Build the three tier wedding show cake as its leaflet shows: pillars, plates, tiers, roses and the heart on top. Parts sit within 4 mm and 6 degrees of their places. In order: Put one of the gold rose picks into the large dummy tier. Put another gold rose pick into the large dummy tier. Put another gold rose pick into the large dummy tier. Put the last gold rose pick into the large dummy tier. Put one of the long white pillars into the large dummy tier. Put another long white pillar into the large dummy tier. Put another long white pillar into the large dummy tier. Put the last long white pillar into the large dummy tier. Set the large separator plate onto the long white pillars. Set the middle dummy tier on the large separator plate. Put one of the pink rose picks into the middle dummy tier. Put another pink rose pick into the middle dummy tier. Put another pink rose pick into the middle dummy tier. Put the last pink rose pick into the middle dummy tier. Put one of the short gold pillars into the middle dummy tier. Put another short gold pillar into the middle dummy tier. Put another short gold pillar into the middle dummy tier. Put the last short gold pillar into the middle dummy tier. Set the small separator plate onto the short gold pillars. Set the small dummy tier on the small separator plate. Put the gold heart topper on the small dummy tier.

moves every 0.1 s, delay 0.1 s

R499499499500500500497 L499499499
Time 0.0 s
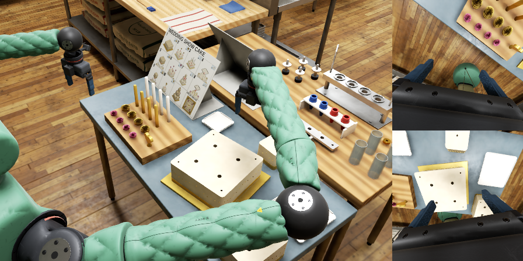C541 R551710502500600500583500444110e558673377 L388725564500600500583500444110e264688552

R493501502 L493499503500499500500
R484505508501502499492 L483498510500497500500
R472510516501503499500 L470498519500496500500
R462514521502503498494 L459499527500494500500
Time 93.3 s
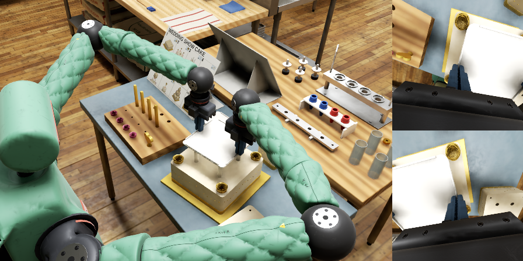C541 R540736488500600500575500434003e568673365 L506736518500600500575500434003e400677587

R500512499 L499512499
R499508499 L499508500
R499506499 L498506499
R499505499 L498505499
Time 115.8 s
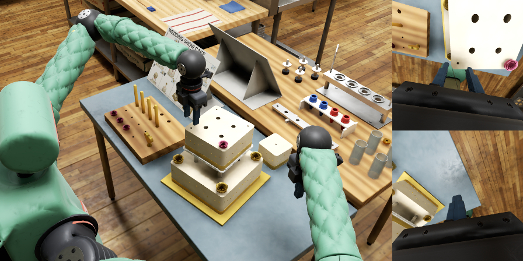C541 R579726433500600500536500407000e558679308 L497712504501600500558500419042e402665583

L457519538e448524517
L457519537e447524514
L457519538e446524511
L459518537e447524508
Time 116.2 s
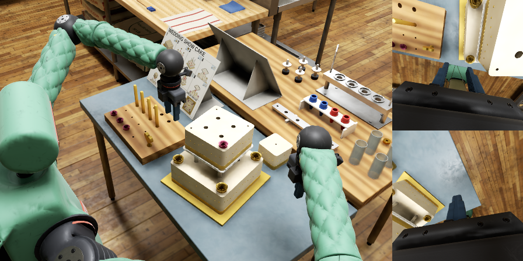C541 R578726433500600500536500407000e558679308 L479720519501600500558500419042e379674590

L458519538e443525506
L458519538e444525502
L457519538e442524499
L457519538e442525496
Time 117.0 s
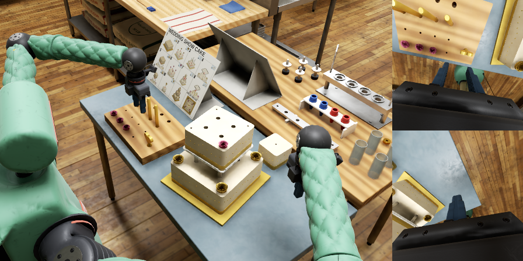C541 R578726433500600500536500407000e558679308 L445737550500600500558500419042e329693589

L463529533
L468536528
L474545523
L482549516
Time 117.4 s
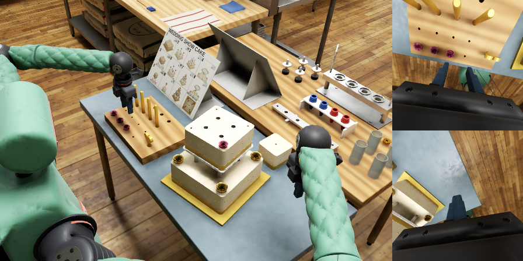C541 R578726433500600500536500407000e558679308 L431751563500600500558500419042e308702582

L489546509
L495536503
L498522500
L499509499
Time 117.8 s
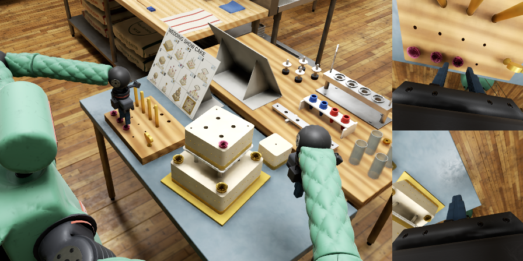C541 R578726433500600500536500407000e558679308 L427769567500600500558500419042e302706579

L499501499500500500500
hold
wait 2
L500498498
L501497497
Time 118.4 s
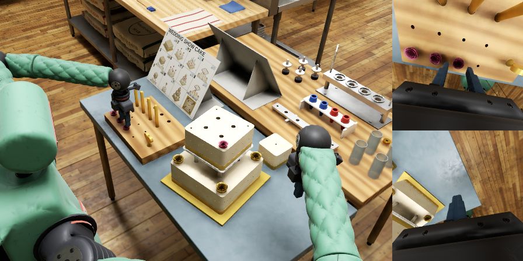C541 R578726433500600500536500407000e558679308 L427770567500600500558500419042e301707579

hold
L501498498
hold
hold
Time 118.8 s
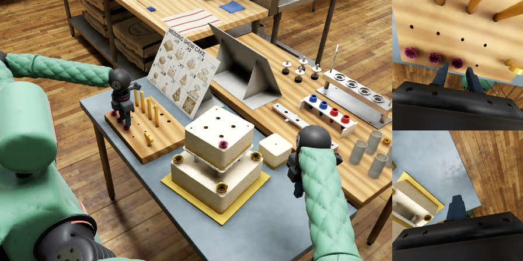C541 R578726433500600500536500407000e558679308 L428769566500600500558500419042e302706579

L499509500
L499519500
L499521499
L499516499
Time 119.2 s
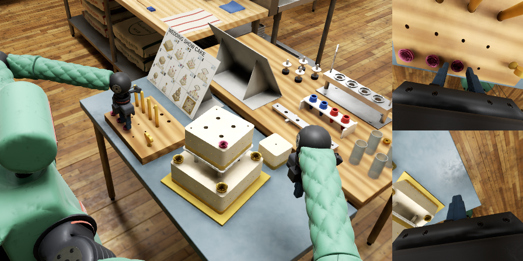C541 R578726433500600500536500407000e558679308 L427775566500600500558500419042e302707579

L500508499
hold
hold
L499498499500500500479
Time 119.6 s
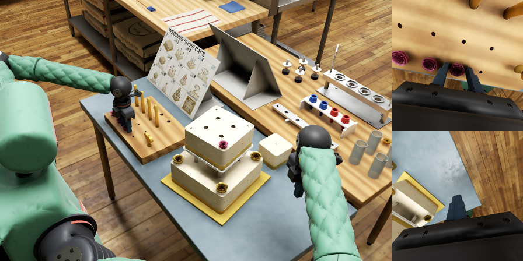C541 R578726433500600500536500407000e558679308 L427778566500600500558500419042e303708579

hold
L500499499
L500499499
L500497499
L500486499
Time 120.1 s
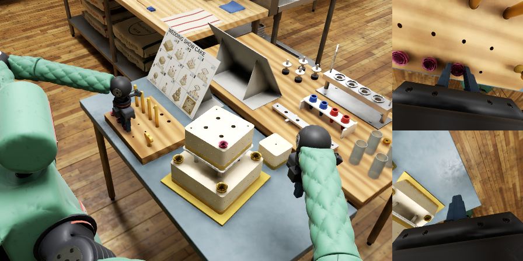C541 R578726433500600500536500407000e558679308 L427778566500600500558500419029e303708579

L500471499
L502455498
L505446496e509489504
L512442492e519486509
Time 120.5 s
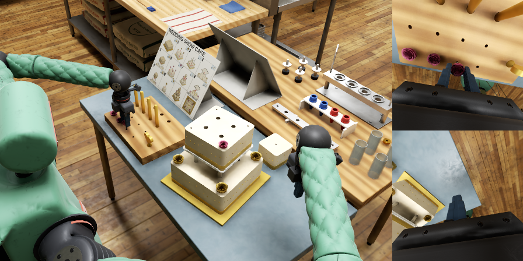C541 R578726433500600500536500407000e558679308 L428768566500600500558500419029e302707579

L520445488e529484514
L530452484e541481518
L538457480e551478520
L543465476
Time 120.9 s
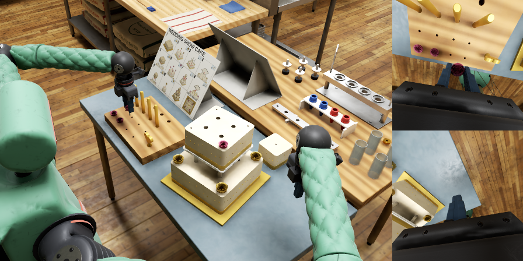C541 R578726433500600500536500407000e558679308 L436746562500600500558500419029e311700583

L545471474
L547473473
L547473474
L547473474e562477508
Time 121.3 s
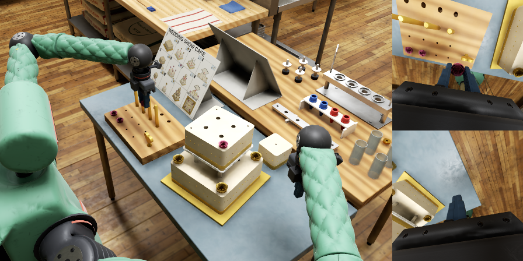C541 R578726433500600500536500407000e558679308 L454734553499600500558500419029e335691590

L548473474e564475504
L547474475e561477501
L548474474e563479498
L548472474
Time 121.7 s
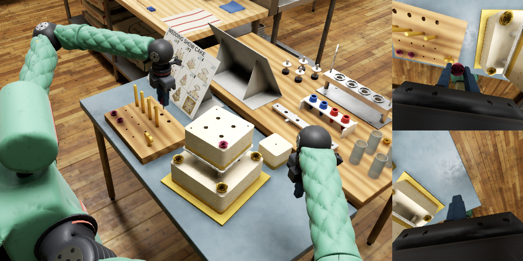C541 R578726433500600500536500407000e558679308 L474724543499600500558500419029e359682592

L546474475
L547473474
L546474475e558481486
L547473475e558480483
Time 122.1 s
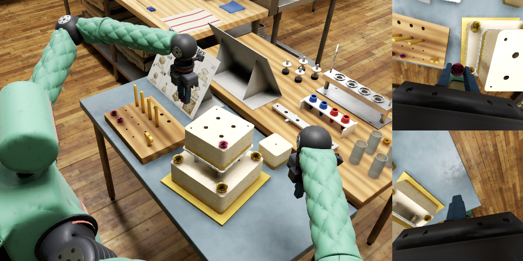C541 R579726433500600500536500407000e558679308 L494713532499600500558500419029e383673589

L547473475e556482481
L546474475e556485479
L546474475e554486477
L546473476e552486475
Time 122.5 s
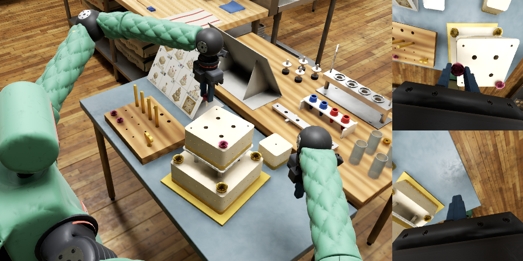C541 R579726433500600500536500407000e558679308 L517701520499600500558500419029e410663579

L546474476e552487472
L547479475e552490470
L547488474e552495469
L540510478e545506476
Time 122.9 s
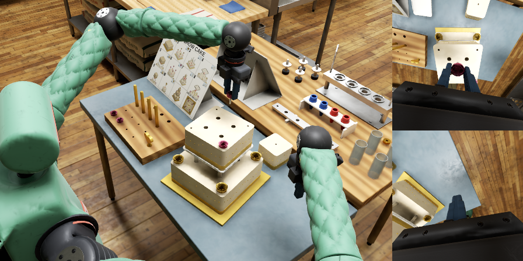C541 R579726433500600500536500407000e558679308 L534693512499600500558500419029e424658571

L531530484e535516485
L516537493
L505528498
L498515500
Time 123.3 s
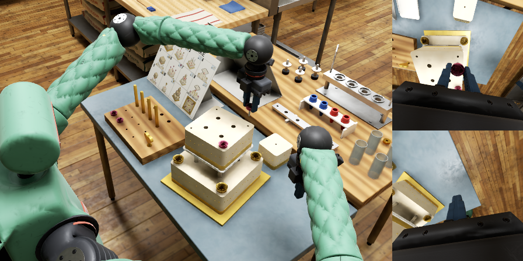C541 R579726433500600500536500407000e558678308 L548703504499600500558500419029e437662565

hold
hold
hold
hold
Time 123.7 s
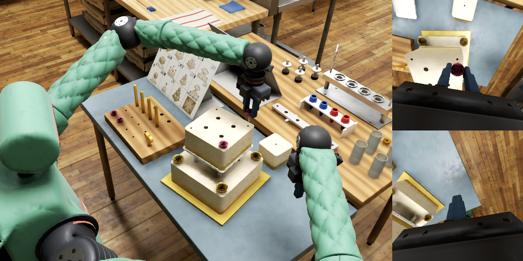C541 R578726433500600500536500407000e558678308 L548706504500600500558500419029e437663565

hold
L498499502
L496499502
hold
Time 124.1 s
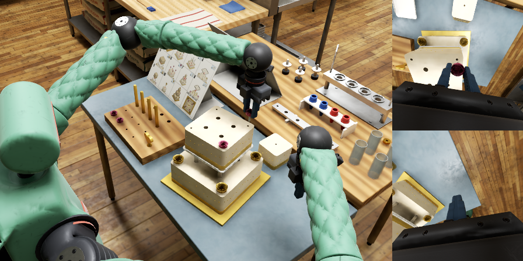C541 R579726433500600500536500407000e558679308 L548706504500600500558500419029e437663565

hold
L499499500
hold
L498500501
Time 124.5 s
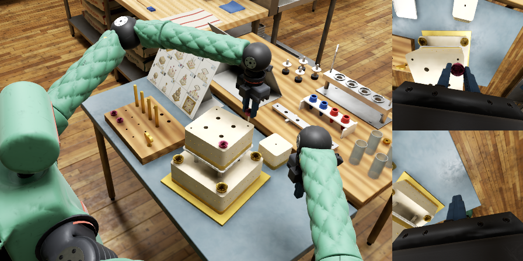C541 R578726433500600500536500407000e558679308 L548706505500600500558500419029e437663566

L498506500
L498512500
L499514500
L499512501
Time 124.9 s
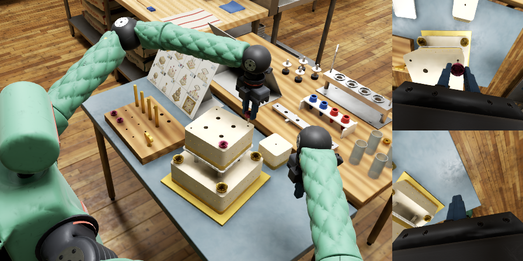C541 R578726433500600500536500407000e558679308 L547709505500600500558500419029e437665566

L499513500
L498515500e506508499
L498515500e506508499
L498512500
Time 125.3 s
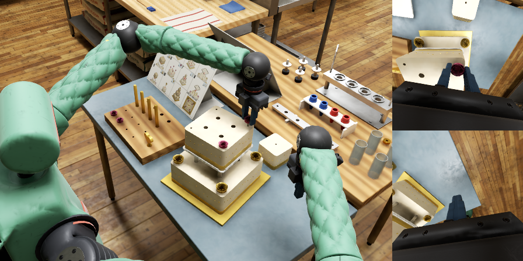C541 R579726433500600500536500407000e558678308 L548716505500600500558500419029e437668567

L498507500
hold
hold
L499500500500500500513
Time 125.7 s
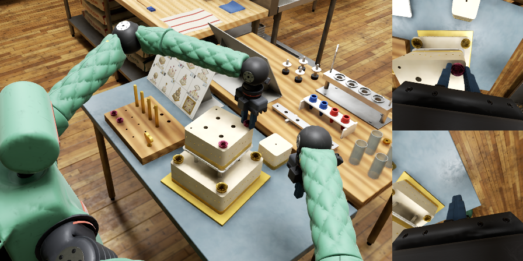C541 R578726433500600500536500407000e558678308 L547718505500600500558500419029e437669568

hold
hold
hold
L498496500
L498485500
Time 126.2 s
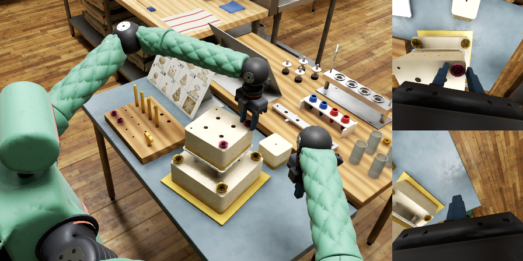C541 R579726433500600500536500407000e558678308 L548719505500600500558500419042e437669568

L496472501
L488461506
L477459512e484486505
L463475521e471493515
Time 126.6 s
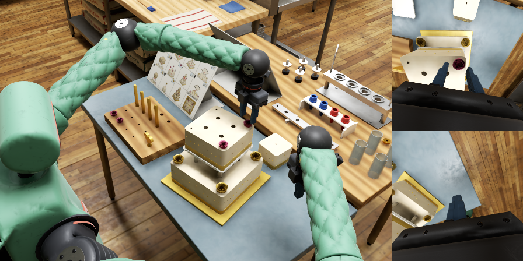C541 R579726433500600500536500407000e558678308 L546710506500600500558500419042e435665567

L453496527e462505523
L450512530e459514526
L450517530e457516525
L450519528
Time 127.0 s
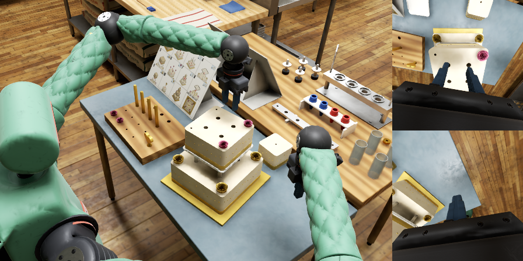C541 R578726433500600500536500407000e558679308 L529706515500600500558500419042e419664576

L450519528
L449518528
L450518528e453518517
L449519529e449517515
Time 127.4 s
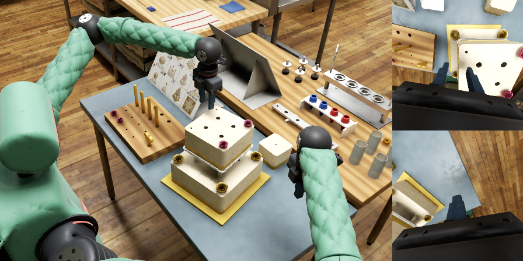C541 R579726433500600500536500407000e558679308 L507715528500600500558500419042e392673588

L450518528e449519513
L450519528e448521511
L449519529e447521508
L449519529e446520505
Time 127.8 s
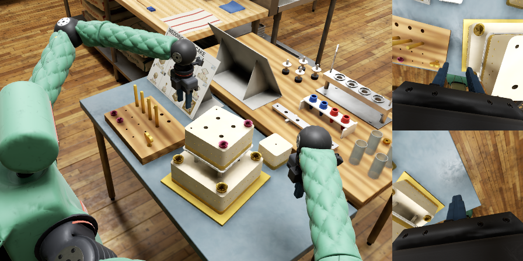C541 R578726433500600500536500407000e558679308 L487723540500600500558500419042e368680592

L450519528e445521503
L451519528e446521500
L450519529e445522497
L450519528e445522494
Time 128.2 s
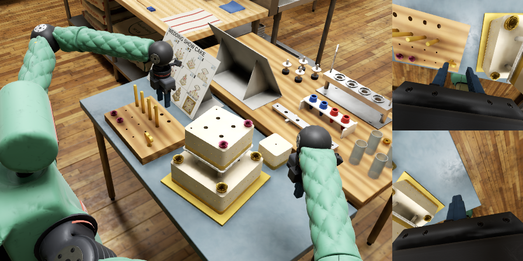C541 R578726433500600500536500407000e558679308 L469730550500600500558500419042e350686592

L450518528e445521491
L451518528e448518488
L452518527
L452519527
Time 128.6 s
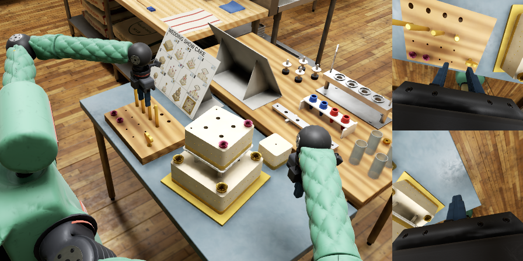C541 R578726433500600500536500407000e558679308 L448739562500600500558500419042e325695588

L451520527
L453525526
L458532523
L468540517
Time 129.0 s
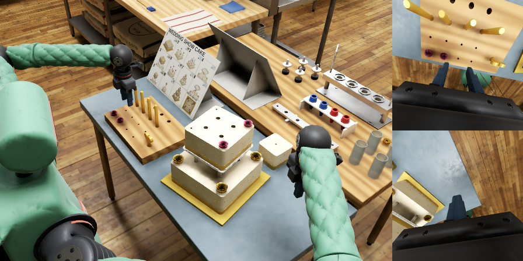C541 R578726433500600500536500407000e558679308 L429748573500600500558500419042e303703579

L478545512
L488540506
L494530502
L498515500
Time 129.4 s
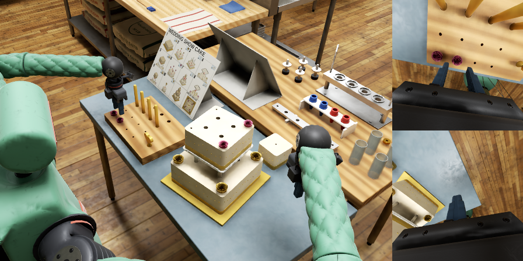C541 R578726433500600500536500407000e558679308 L418767579500600499558500419042e292708573

hold
hold
hold
hold
hold
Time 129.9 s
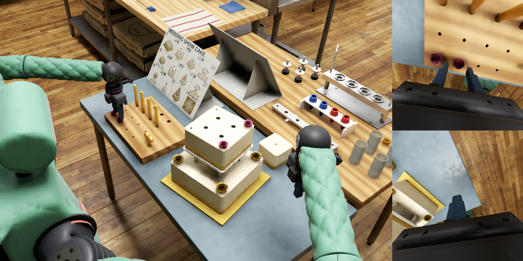C541 R578726433500600500536500407000e558679308 L418770579500600500558500419042e292708573

L502498497
hold
L501497497
hold
L500498499
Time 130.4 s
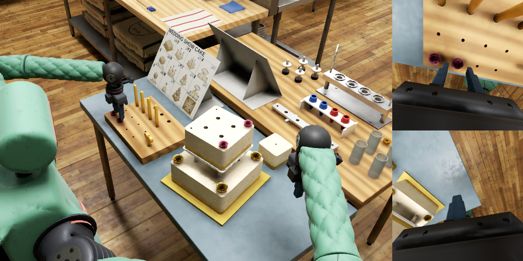C541 R578726433500600500536500407000e558679308 L419770579500600500558500419042e293708573

hold
L500503499
L500513499
L500520499
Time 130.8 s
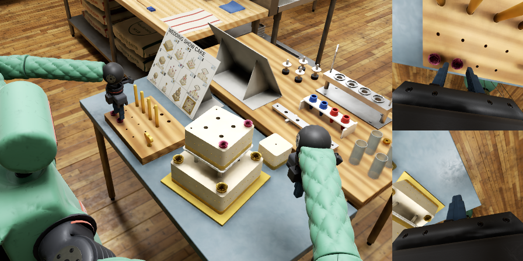C541 R578726433500600500536500407000e558679308 L419771579500600500558500419042e293708574

L499519499
L499513498
hold
hold
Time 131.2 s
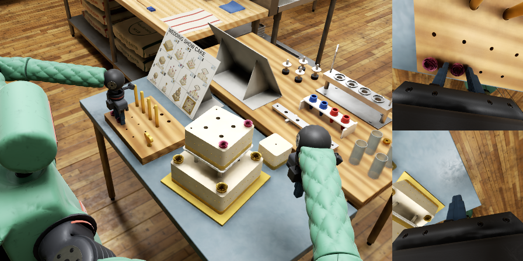C541 R578726433500600500536500407000e558679308 L419778579500600500558500419042e293708574

L500498499
L500499499500500500479
hold
hold
hold
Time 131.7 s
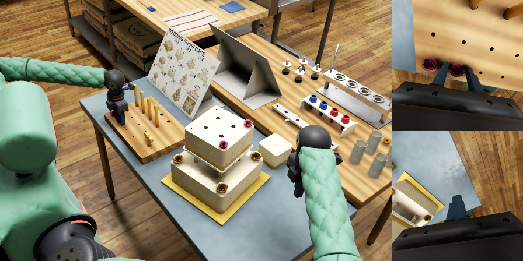C541 R578726433500600500536500407000e558679308 L419778579500600500558500419031e293708574

hold
hold
L499492499
L499482499
L501468498
